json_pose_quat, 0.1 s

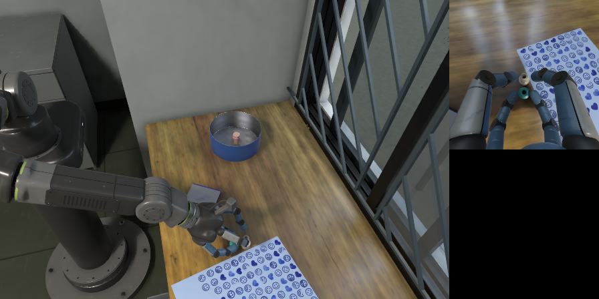R 530 -433 796, 70 -14 -71, -62 -60 -50, 38, tips 0 -27 147, 27 0 147, 0 27 147, -27 0 147. Camera 395 -815 1540, 18 67 -73, 97 -25 0
{"arm": {"position": [0.530, -0.433, 0.796], "rotation": [0.112, -0.816, 0.433, -0.367], "gripper": 0.038, "thumb": [0.000, -0.027, 0.147], "index": [0.027, 0.000, 0.147], "middle": [0.000, 0.027, 0.147], "ring": [-0.027, 0.000, 0.147]}}

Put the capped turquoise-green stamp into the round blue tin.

{"arm": {"position": [0.530, -0.433, 0.793], "gripper": 0.039}}
